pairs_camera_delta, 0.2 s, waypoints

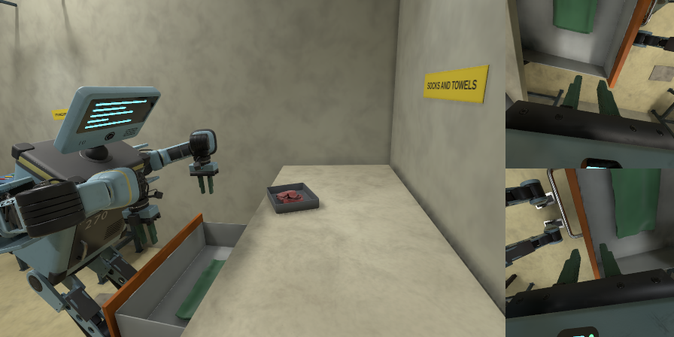R -357 246 869, 16 95 25, 95 -8 -31, 34. L -195 95 1075, 9 96 27, -96 1 29, 28. Base. Camera 1326, -9 -96 -28

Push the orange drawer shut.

R: position x=-28 y=+12 z=+38 rotation rx=-0.4 ry=+0.4 rz=-1.1 | L: position x=+5 y=-18 z=+13 rotation rx=+0.0 ry=+0.2 rz=+0.1 | base forward=+0 left=+0 turn_left=+0.0
